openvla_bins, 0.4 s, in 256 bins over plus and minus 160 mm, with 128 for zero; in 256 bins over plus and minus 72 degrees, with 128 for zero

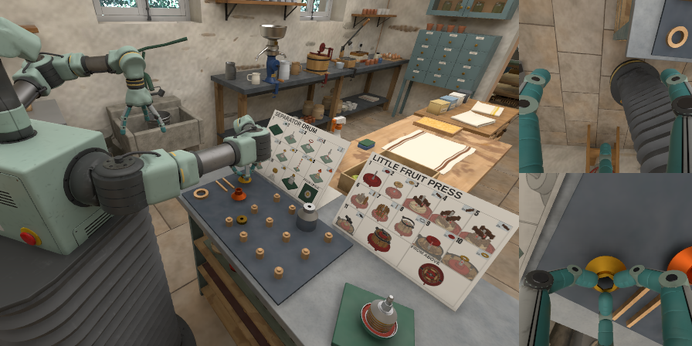R -65 16 1154, -3 83 55, -72 37 -60, 22, tips 0 -19 132, 17 10 132, -16 10 132. L -448 -184 1018, -4 84 55, 96 19 -21, 142, tips 0 82 147, 71 -41 147, -71 -41 147. Base. Camera 1550, 4 -83 -55

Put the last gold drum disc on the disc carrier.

164 146 66 128 127 127 13 128 129 127 127 128 127 129 127 127 128 128 128 128 128 128 255 128 128 128 128 128 128 128 128 128 128 128 128
